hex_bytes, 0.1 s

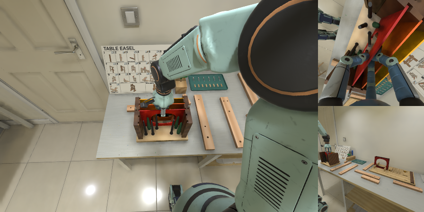R 15 554 337, -2 100 1, -3 -1 100, 1, tips 0 -12 146, 6 4 146, -5 4 146. Base. Camera 742, 0 84 55, 100 0 0

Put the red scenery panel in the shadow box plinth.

80280279B800800800F368007DF80381A8128047E7812804800800800
